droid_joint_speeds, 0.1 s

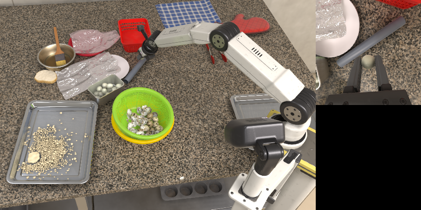R joints 8 68 59 -15 24 -156, 794 -113 112, 49 -17 -86, -33 -94 0, 22. Camera 105 828 1134, 35 -55 -76, -82 -57 5

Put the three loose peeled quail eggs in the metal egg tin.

[-0.38, 0.09, -0.18, 0.02, -0.04, -0.08, 0.70]
